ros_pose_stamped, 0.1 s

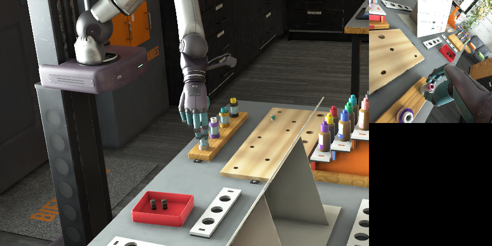R 512 -159 66, 1 4 -100, 40 -92 -3, 21, tips 14 29 124, 23 65 125, 6 65 124, -10 43 56, -22 42 51. Base. Camera 1265 -1505 733, -48 79 -38, 87 49 -8
pose: {position: {x: 0.5119, y: -0.1588, z: 0.0658}, orientation: {x: -0.979, y: -0.202, z: -0.007, w: 0.017}}
gripper: {position: 0.0206}
thumb: {thumb_x: 0.0145, thumb_y: 0.0289, thumb_z: 0.1242}
index: {index_x: 0.0231, index_y: 0.0646, index_z: 0.1246}
middle: {middle_x: 0.0057, middle_y: 0.0645, middle_z: 0.1244}
ring: {ring_x: -0.0100, ring_y: 0.0434, ring_z: 0.0562}
little: {little_x: -0.0217, little_y: 0.0415, little_z: 0.0506}
base: {forward: 0.0000, left: 0.0000, turn_left: 0.000}

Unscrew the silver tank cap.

pose: {position: {x: 0.5125, y: -0.1591, z: 0.0672}, orientation: {x: -0.955, y: -0.297, z: -0.011, w: 0.011}}
gripper: {position: 0.0061}
thumb: {thumb_x: 0.0154, thumb_y: 0.0493, thumb_z: 0.1179}
index: {index_x: 0.0226, index_y: 0.0561, index_z: 0.1226}
middle: {middle_x: 0.0060, middle_y: 0.0567, middle_z: 0.1214}
ring: {ring_x: -0.0103, ring_y: 0.0428, ring_z: 0.0560}
little: {little_x: -0.0211, little_y: 0.0407, little_z: 0.0511}
base: {forward: 0.0001, left: -0.0001, turn_left: 0.000}
